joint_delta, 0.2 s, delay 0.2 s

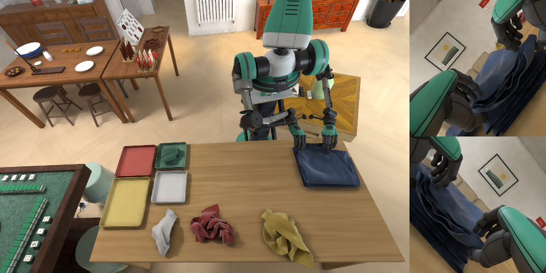R joints 64 6 -118 105 -15 -109 104, 378 64 54, 60 -15 -79, 80 11 59, 28, tips 15 26 124, 21 69 125, 4 69 125, -13 69 122, -28 71 109. L joints -29 39 -2 122 64 -10 -46, 415 209 55, 60 -15 -79, -64 51 -58, 28, tips 14 -25 124, 21 -69 125, 4 -68 125, -13 -69 122, -28 -70 109. Torso joints 286. Base. Camera 983 -530 1108, -62 3 -79, 17 98 -9

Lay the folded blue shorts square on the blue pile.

R464516525530472488467505t500496501i500500500m500501500r501500499l500500500 L455491538532488472511510t501509501i500500500m500500500r500501500l500500501 B500500500
